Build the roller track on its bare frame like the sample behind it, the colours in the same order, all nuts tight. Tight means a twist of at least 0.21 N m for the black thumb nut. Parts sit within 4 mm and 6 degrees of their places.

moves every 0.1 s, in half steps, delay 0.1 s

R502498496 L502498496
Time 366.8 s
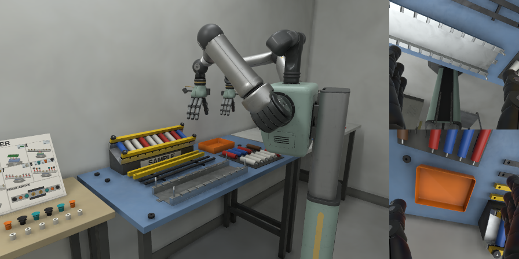C513 R558571683500600500451500413126t500425645i523574647m500574647r477574647e623484646 L507558582500600500549500587126t500576645i523426647m500426647r477426647e516474506

R502494496 L502494496
R502484498e494486501 L502484496e500488504
R500468498e494472501 L502472496e498474504
R500456496e494460501 L500458496e500462504
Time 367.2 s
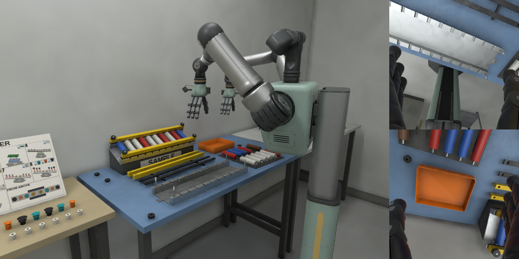C513 R558568683500600500451500413126t500425645i523574647m500574647r477574647e623480646 L507555582500600500549500587126t500576645i523426647m500426647r477426647e516471505

R502448496e494456499 L502448496e505458506
R502448496e494456499 L502448498e505456506
R502452496e494458499 L502452498e503458506
R502456496e492460501 L500456498e501460506
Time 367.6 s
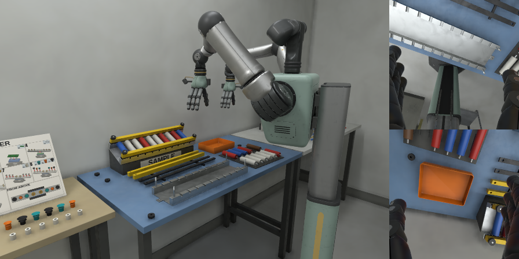C513 R558557683500600500451500413126t500425645i523574647m500574647r477574647e623471645 L507544582500600500549500587126t500576645i523426647m500426647r477426647e516461506

R500456498e494460501 L500458496e500460504
R502458498e494460501 L500460496e498462504
R502458496e494460501 L502460496e498462504
R502456496e494460501 L502458496e500460504
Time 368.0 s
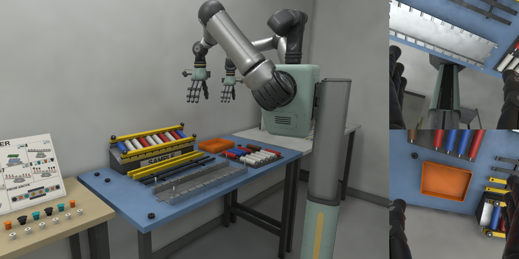C513 R558548683500600500451500413126t500425645i523574647m500574647r477574647e623462645 L507535582500600500549500587126t500576645i523426647m500426647r477426647e516452506

R502456496e494460501 L502456496e502460504
R502456496e494460501 L502456496e501462506
R502460496e492462503 L502460496e499462506
R500466496e494464505 L502468498e495464507
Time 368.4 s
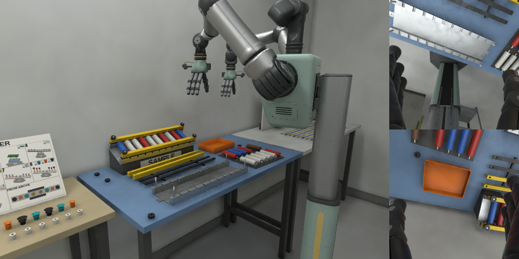C513 R558539683500600500451500413126t500425645i523574647m500574647r477574647e623453645 L507526582500600500549500587126t500576645i523426647m500426647r477426647e516443505

R500480496e494476505 L500482496e495476507
hold
R502498498 L502498496
hold
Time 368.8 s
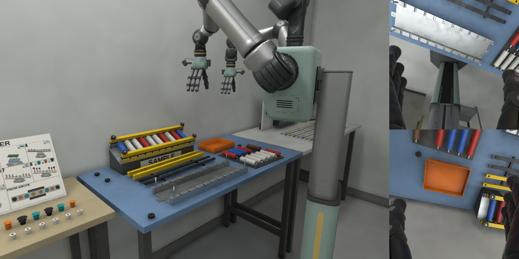C513 R558538683500600500451500413126t500425645i523574647m500574647r477574647e623450646 L507525582500600500549500587126t500576645i523426647m500426647r477426647e516440506

hold
hold
hold
R504496498
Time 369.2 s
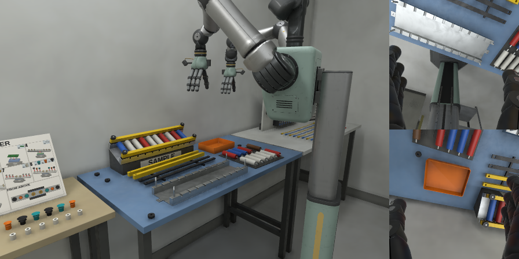C513 R558537683500600500451500413126t500425645i523574647m500574647r477574647e623450646 L507524582500600500549500587126t500576645i523426647m500426647r477426647e516440506

R510496501
R519494506502502502500
R527494511
R534494514504500500500
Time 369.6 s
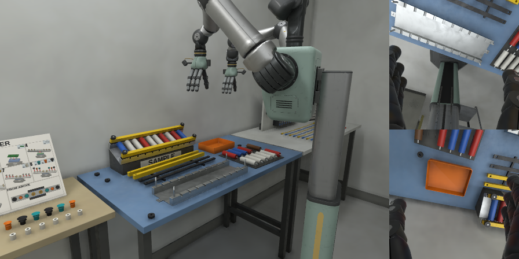C513 R561537685499600500451500413126t500425645i523574647m500574647r477574647e627450646 L507524582500600500549500587126t500576645i523426647m500426647r477426647e516440506

R540494518504500500500
R546494519504502502500e528500497
R555496520e534500496
R560498520502502502500e538504496
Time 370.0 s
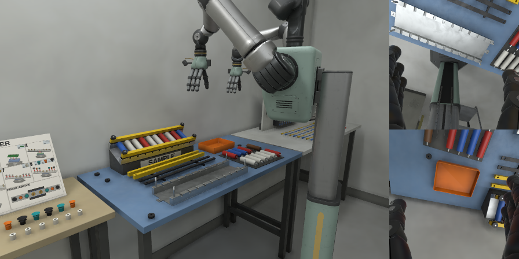C513 R571536690499600503450502413126t500425645i523574647m500574647r477574647e634450645 L507524582500600500549500587126t500576645i523426647m500426647r477426647e516440506

R564502519502502502500
R568506517
R572512514502500500500
R572518510502500502500
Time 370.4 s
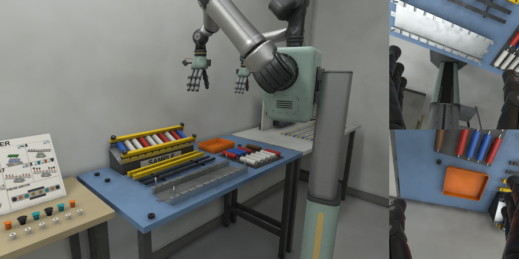C513 R585538695497600504449502414126t500425645i523574647m500574647r477574647e645453645 L507524582500600500549500587126t500576645i523426647m500426647r477426647e516440506

R571526504500498502500
R568532501498496502500
R566538495496494502500
R559546488494492503500
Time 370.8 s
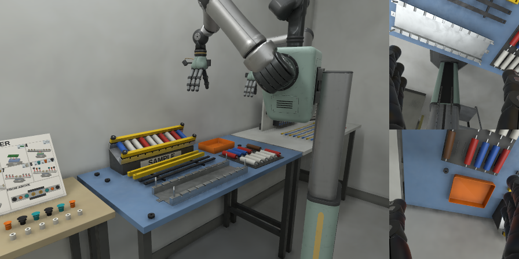C513 R600545696495600502452499412126t500425645i523574647m500574647r477574647e658460644 L507524582500600500549500587126t500576645i523426647m500426647r477426647e516440506

R552554482494490501500e541542504
R542558477492488503500e539552508
R533562470492486503500e535556508
R522566465492482503500e529560509
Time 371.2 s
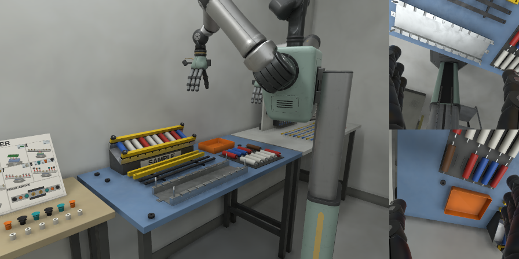C513 R609558692492600496460493409126t500425645i523574647m500574647r477574647e668470645 L507524582500600500549500587126t500576645i523426647m500426647r477426647e516440506

R512568460492478505500e521562512
R501566456492476505500e517564512
R491564453492474505500e510564515
R480564450492470505500e502566518
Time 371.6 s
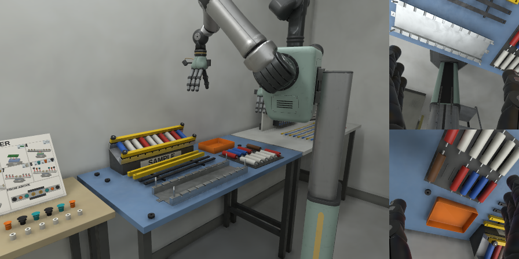C513 R610573683490599488477487404126t500425645i523574647m500574647r477574647e672483647 L507524582500600500549500587126t500576645i523426647m500426647r477426647e516440506

R472560451492468505500e492562521
R466554449494466505500e484560522
R460546450496464504500e482556522
R458540450498462504500e474546521
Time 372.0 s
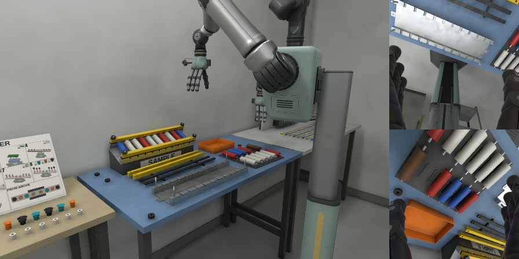C513 R603586673491598482503482402126t500425645i523574647m500574647r477574647e671495651 L507524582500600500549500587126t500576645i523426647m500426647r477426647e515439506

R457534452498462504500e470540523
R459530454500462504500e470536523
R457520460503460506500e464530520
R460518462502460504500
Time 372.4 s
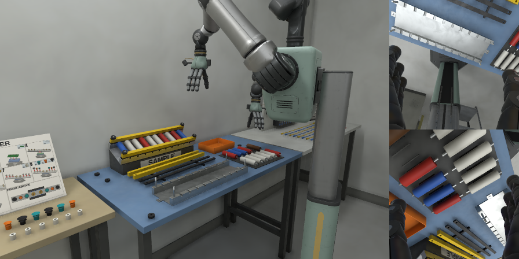C513 R594593664494598479532483407126t500425645i523574647m500574647r477574647e664503655 L507524582500600500549500587126t500576645i523426647m500426647r477426647e516440506

R462514466504462502500
R467508471506464501500
R467504475506464501500e464512518
R471502477508464501500e462500516 Le499500506
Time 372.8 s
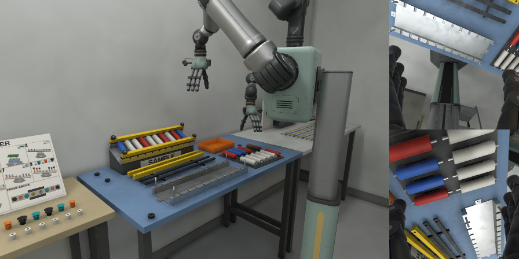C513 R586595658498598482557486419126t500425645i523574647m500574647r477574647e656506658 L507524582500600500549500587126t500576645i523426647m500426647r477426647e516440506

R476498483508468501500e465496514
R476496486510466499500e465494514
R483496488510470499500e465492512 Le501504506
R485494492508474499500e473492509
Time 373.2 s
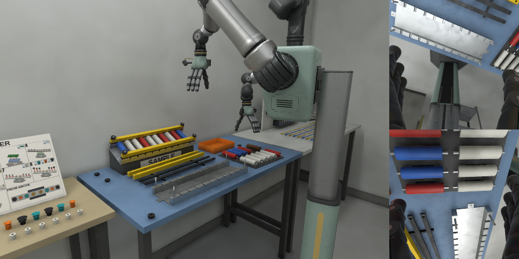C513 R581595655502599488575491434126t500425645i523574647m500574647r477574647e650505661 L507524582500600500549500587126t500576645i523426647m500426647r477426647e515440506

R487492495508478499500e473490509 Le501504506
R489492495508480497500e473490507
R492492497506484499500e480490504
R494494499506486499500e484494504
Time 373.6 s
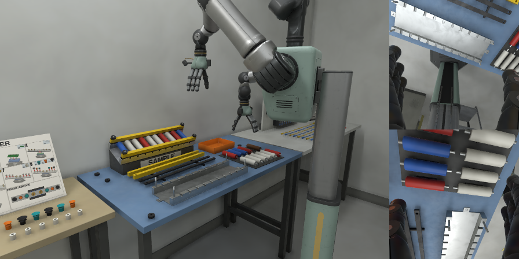C513 R578594655504600494584493446126t500425645i523574647m500574647r477574647e645503662 L507524582500600500549500587126t500576645i523426647m500426647r477426647e515440506

R498494498506488497500
R498494498504492498500
R498496498502494500500
hold
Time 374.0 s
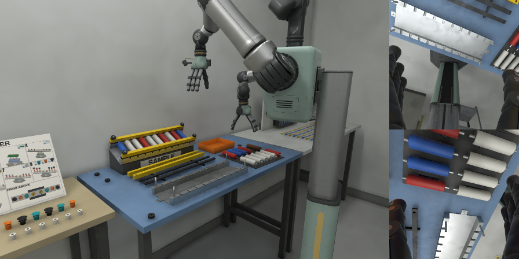C513 R578593656505600497587494452126t500425645i523574647m500574647r477574647e643502662 L507524582500600500549500587126t500576645i523426647m500426647r477426647e515440506

hold
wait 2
R502496496
R501494494
hold
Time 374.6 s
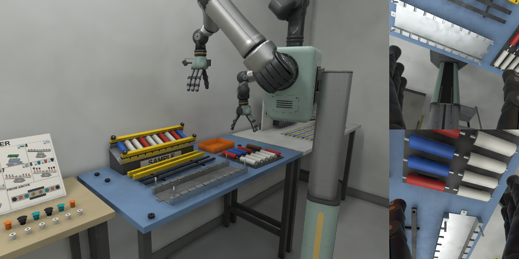C513 R578593655505600497587494452126t500425645i523574647m500574647r477574647e643502662 L507524582500600500549500587126t500576645i523426647m500426647r477426647e515440506

hold
hold
R500502500500510500500t500502500i500498500m500498500r500498500 L496512478500494500500t500497500i500503500m500503500r500503500
R500508504500524500500t500506500i500494500m500494500r500494500 L489528457500486500500t500494500i500506500m500506500r500506500
R499514508500542500500t500509500i500491500m500491500r500491500e498500500 L478546430500476500500t500491500i500509500m500509500r500509500
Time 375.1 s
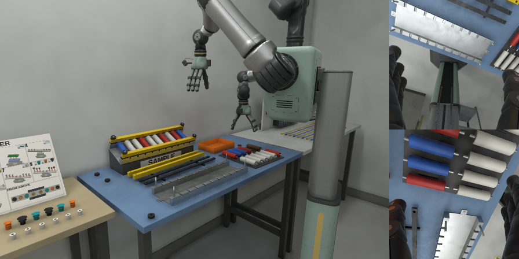C513 R578593656505600497586494449126t500425645i523573647m500573647r477573647e643502662 L507525581500600500547500588126t500575645i523427647m500427647r477427647e514440505

R500518514500556500500t500511500i500490500m500490500r500490500e498498498 L472558409500466500500t500489500i500510500m500510500r500510500
R498522516500564500500t500510500i500489500m500489500r500489500 L469568397498462500500t500490500i500511500m500511500r500511500
R500524516500566498500t500508500i500489500m500489500r500489500 L468574391498460500500t500492500i500511500m500511500r500511500e451536423
R502524516500566498500t500506499i500489499m500489499r500489499 L468574391498462502500t500494500i500511500m500511500r500511500
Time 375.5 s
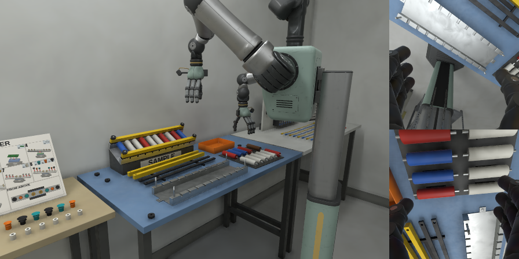C513 R577598659504600494555493417105t500438646i523560647m500560647r477560647e643503662 L501540561500600499522501597104t500563645i523440647m500440647r477440647e500448485

R500522516500566500500t500506499i500489499m500489499r500489499 L470570391498462500500t500494500i500511500m500511500r500511500
R500522518500566502500t500506500i500489500m500489500r500489500 L472570390498462500500t500494500i500511500m500511500r500511500
R498522518500566502500t500507499i500489500m500489500r500489500 L470572389498460500500t500493500i500511500m500511500r500511500
R500522516500566500500t500509499i500489500m500489500r500489500 L470572389498462500500t500492499i500511500m500511500r500511500e479546416
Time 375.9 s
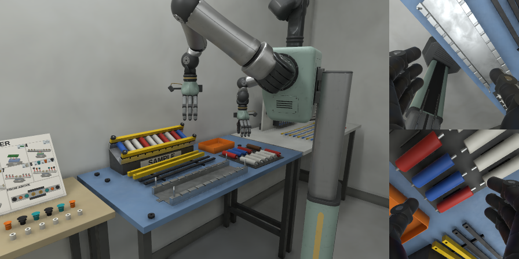C513 R577604664501600492509492401085t500444645i523547646m500547646r477547646e644505662 L494556537500600498493502600085t500556646i523453647m500453647r477453647e493458466

R500522516500566500500t500510500i500488500m500488500r500488500 L470574387498462500500t500491499i500512500m500512500r500512500e487548415
R500524516500566500500t500510500i500488500m500488500r500488500 L472574390498460500500t500490500i500512500m500512500r500512500e486566413
R500530518500566500500t500510500i500488500m500488500r500488500 L472574394498460500500t500490500i500512500m500512500r500512500e490580407
R498556514500566502500t500510500i500490500m500490500r500490500 L469574397498462500500t500490500i500512500m500512500r500512500
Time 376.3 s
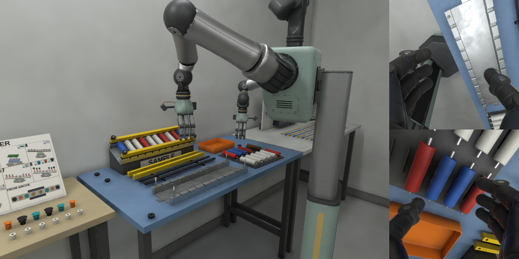C513 R577609668497600493461492408062t500454645i523533647m500533647r477533647e644507662 L488572514502600497464503593063t500547645i523467647m500467647r477467647e490472446

R497580510500562502500t500510500i500495500m500495500r500495500e476518505 L468576395498462500500t500490500i500511500m500511500r500511500
R497574506500546502500t500511500i500496500m500496500r500496500e468516505 L468572395498462500500t500489500i500506500m500506500r500506500e520578411
R496554504500532502500t500512500 L470572391498460500500t500488500i500504500m500504500r500504500e530584410
R498528500500516502500t500502500 L472572390498460500500t500488500e539580417
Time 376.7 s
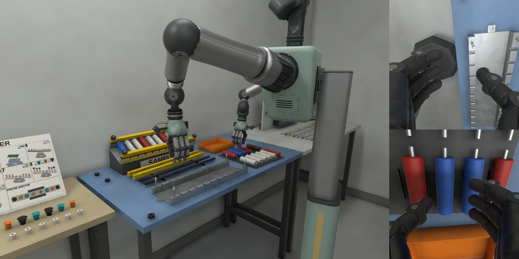C513 R575624670494600494428492431043t500465645i523526646m500526646r477526646e639510663 L481588492503600497439504579041t500536645i523478647m500478647r477478647e495489426

R502506498t500511498i500493499m500493499r500493499 L470572395498462500500t500488500e542572427
R502498498500500500500t500502500i500499500m500499500r500499500 L471572397498462500500t500493498i500505499m500505499r500505499e542562441
Rt500505500i500501500m500501500r500501500 L473570400498464500500t500499500i500501500m500501500r500501500e537546454
Rt500506499i500499500m500499500r500499500 L477554422498472500500t500498500e527530469
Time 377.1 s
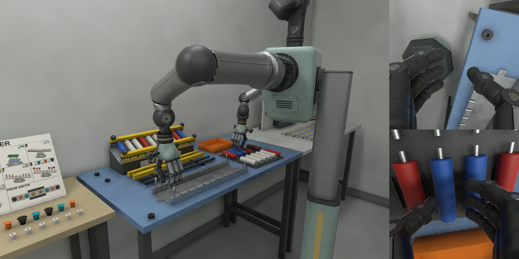C513 R575627670493600494425491435033t500472644i523522646m500522646r477522646e639511663 L475604469505600497419506559026t500525645i523481647m500481647r477481647e505502412

Rt500502500i500502500m500502500r500502500e498502498 L484534449500480500500t500494499i500502499m500502499r500502499e518520482
L493514475t500487496i500506498m500506498r500506498
L501502492t500498500i500499500m500499500r500499500
L502498500
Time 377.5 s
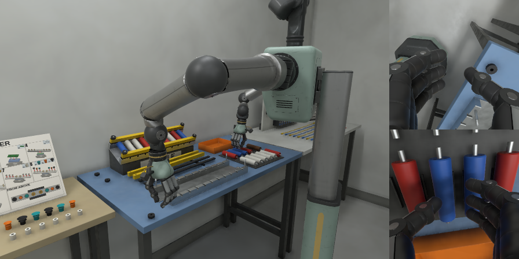C513 R575627670493600494425491435032t500474644i523524646m500524646r477524646e639511663 L473611459506600498413506548017t500518643i523484646m500484646r477484646e508505410

hold
hold
hold
R502498500
L504498500
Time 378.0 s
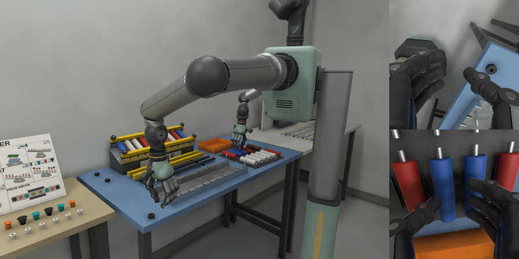C513 R575627670494600494425491435033t500474644i523524646m500524646r477524646e639511663 L473611459506600498413506549024t500521645i523480647m500480646r477480647e508505410

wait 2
R502498500
hold
R504500502
R511500507
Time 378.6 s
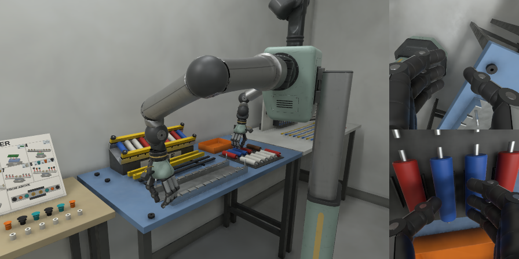C513 R575627671494600494425491435033t500474644i523525646m500524646r477524646e639511663 L473611459506600498413506549024t500522645i523480647m500480647r477480647e508505410

R515500508500502500500
R515500508
R509510505
R502526500
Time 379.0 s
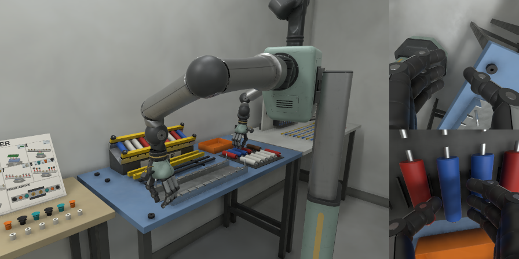C513 R578627672493600494424491435033t500474644i523525646m500524646r477524646e640511663 L473611459506600498413506549024t500522645i523480647m500480647r477480647e508505410

R500536496
R500532496
R500520500t500502500i500497500m500497500r500497500e486502502
R500510500t500504500i500496500m500496500r500496500e490498501
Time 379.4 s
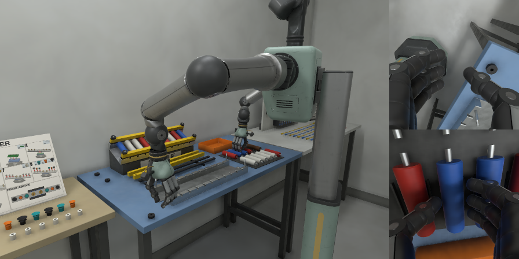C513 R577634672494600494424491435033t500474644i523524646m500524646r477524646e637513663 L473611459506600498413506549024t500522645i523480647m500480647r477480647e508505410

Ri500496500m500496500r500496500e496500500
Rt500501500i500496500m500496500r500496500
Rt500502500i500499500m500499500r500499500
Rt500507498i500497499m500497499r500497499
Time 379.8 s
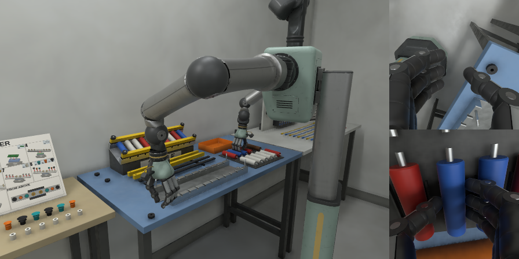C513 R577635672493600494424491435028t500476645i523521647m500521647r477521647e637513663 L473611459506600498413506549024t500522645i523480647m500480647r477480647e508505410

Rt500512496i500495498m500495498r500495498
Rt500513495
R502488500t500513496i500494499m500494499r500494499
R500464500t500512496
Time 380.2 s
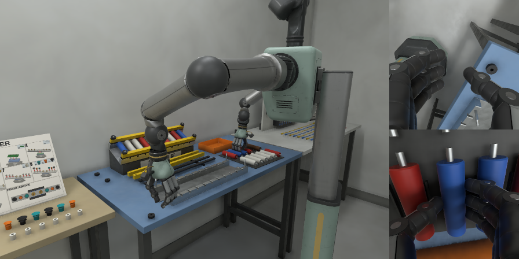C513 R577634672494600494424491435026t500478644i523521646m500521646r477521646e637513663 L473611459506600498413506549024t500522645i523480647m500480647r477480647e508505410

R500436500m500493498r500493498
R500410498i500493498 L502498498
R499408490
R493426477502500498500
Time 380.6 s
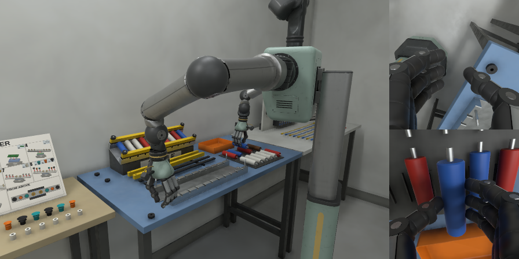C513 R577618672493600495424491435026t500478644i523521647m500521646r477521646e644508662 L473610459506600498413506549024t500522645i523480647m500480647r477480647e508505410

R487456453504498496500
R478480426505498493500e467492510
R470494407507498491500
R467498399507498491500
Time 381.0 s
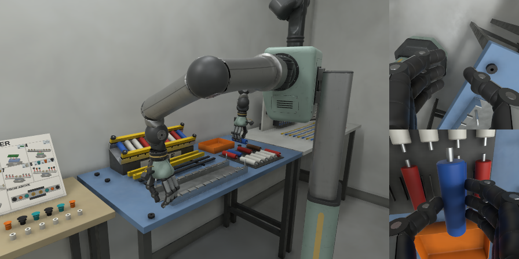C513 R573612658498600499425497434026t500478644i523521646m500521646r477521646e639507663 L473610459506600498413506549024t500522645i523480647m500480647r477480647e508505410

R466500395507498489500
R468500393507498489500
R468498391507498491500e383506501
R466500387507498491500e364504491
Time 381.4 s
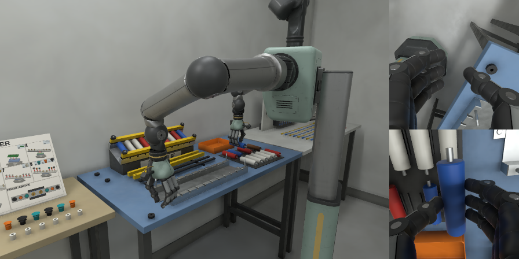C513 R566612635505600505426507433026t500478644i523521646m500521646r477521646e619508664 L473610459506600498413506549024t500522645i523480647m500480647r477480647e508505410

R464500389507498491500e347490477
R464498393507498491500e336476458
R465496399507498491500e339468441
R467498405507498491500e355476429 Le498500502
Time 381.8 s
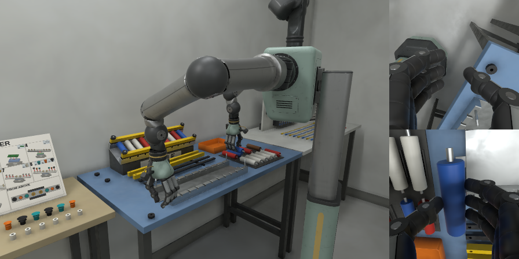C513 R558612612511599511428516433026t500478644i523521646m500521646r477521646e585504656 L473611459506600498413506549024t500522645i523480647m500480647r477480647e508505410

R474512424505498493500e388500434
R485540451504498496500
R495558476
R503560492
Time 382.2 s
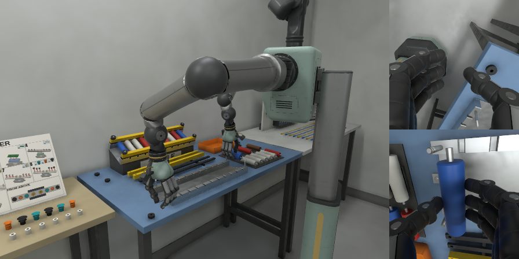C513 R554618600515598515430521432026t500478644i523521646m500521646r477521646e569506646 L473611459506600498413506549024t500522645i523480647m500480647r477480647e508505409

R504544500
R502520500
hold
hold
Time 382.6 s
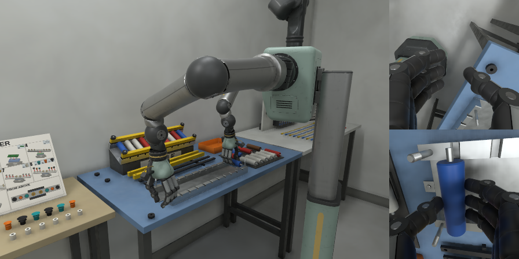C513 R554626600515598514429521432026t500478644i523521646m500521646r477521646e567513643 L473611459506600498413506549024t500522645i523480647m500480647r477480647e508505409

hold
R500500502500502500500
R498504504
R498514502
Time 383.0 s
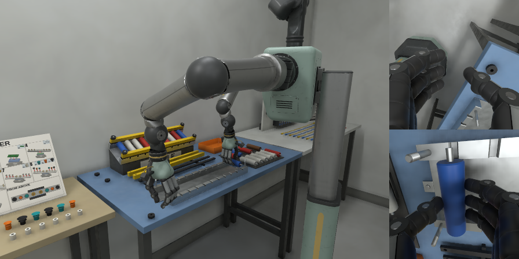C513 R553626600515598514429521433026t500478644i523521646m500521646r477521646e567513643 L473611459506600498413506549024t500522645i523480647m500480647r477480647e508505409

R498524502t500509498i500495499m500495499r500495499
R500526502t500503500i500498500m500498500r500498500
R502520502t500499500i500501500m500501500r500501500
R502510500
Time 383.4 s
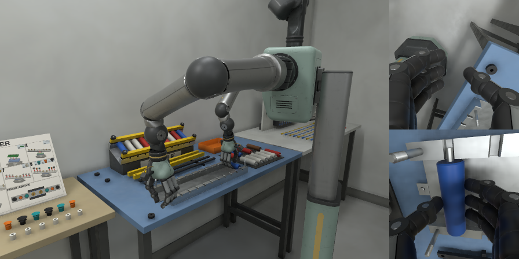C513 R553631600515598514429521433027t500477645i523521647m500521647r477521647e567516643 L473611459506600498413506549024t500522645i523480647m500480647r477480647e508505409

R500498498500502502500i500501500m500501500r500501500
R500474500t500499500i500501500m500501500r500501500
R507448505498500502500t500497500i500504500m500503500r500503500
R528420521496500504500i500505500m500504500r500504500e540440538
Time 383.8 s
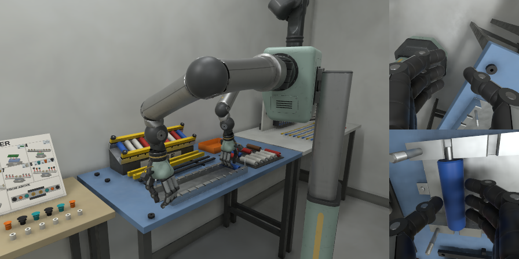C513 R553626600514598514428520433030t500475645i523523647m500523647r477523647e568514644 L473611459506600498413506549024t500522645i523480647m500480647r477480647e508505409

R552408539495502507500t500499500i500501500m500501500r500501500e577426562
R577432558493502509500
R594466572491500509500
R599490578491500509500
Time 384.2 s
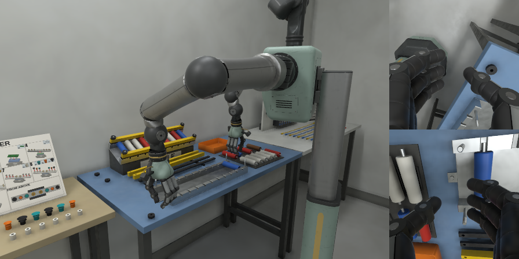C513 R567612612508599508427512433033t500474645i523525647m500524647r477524647e593503659 L473611459506600498413506549024t500522645i523480647m500480647r477480647e508505410

R595498576491502509500
R591500575493502507500
R586500573493502507500r500501500
R584498573493502509500
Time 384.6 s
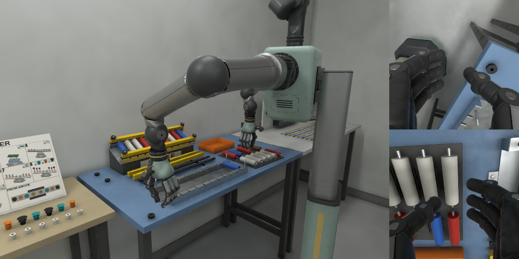C513 R585612628502600502426503433032t500474645i523524647m500524647r477524647e636504664 L473611459506600498413506549024t500522645i523480647m500480647r477480647e508505410

R584500571493502509500
R586500571493502509500
R593500576493500509500
R597500578493500509500e617510415
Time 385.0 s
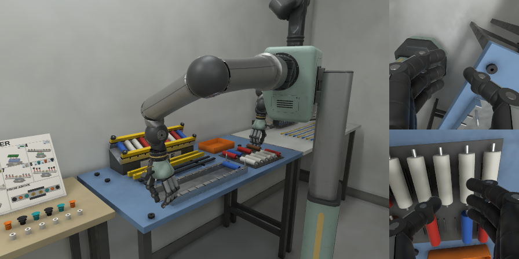C513 R604612644495600496425493434032t500474645i523524647m500524647r477525647e674510649 L473610459506600498413506549024t500522645i523480647m500480647r477480647e508505410

R599500582493502511500e588504422
R595508580493502511500e562500439
R586536573493502509500e529504469
R575560564493500509500e505504493
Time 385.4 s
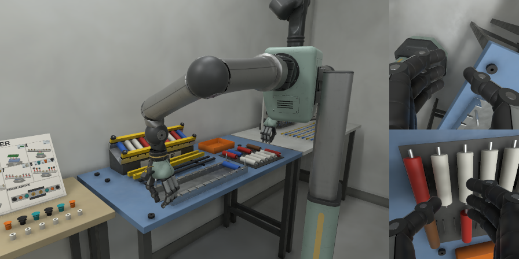C513 R624616661487599489425484436032t500474645i523524647m500524647r477525647e688510636 L473610459506600498413506549024t500522645i523480647m500480647r477480647e508505410

R556558548495500507500e494504505
R535540528498500504500m500501500
R515518510
hold
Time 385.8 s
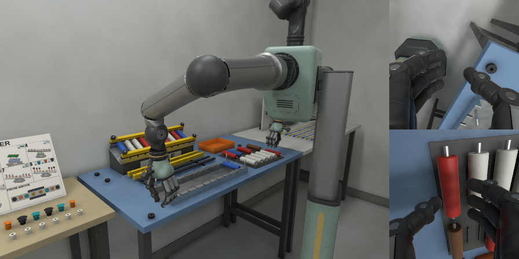C513 R632625669484598486426479436033t500474645i523524647m500524647r477525647e687511637 L473610460506600497413506549024t500522645i523480647m500480647r477480647e508505410

R502498496
hold
hold
hold
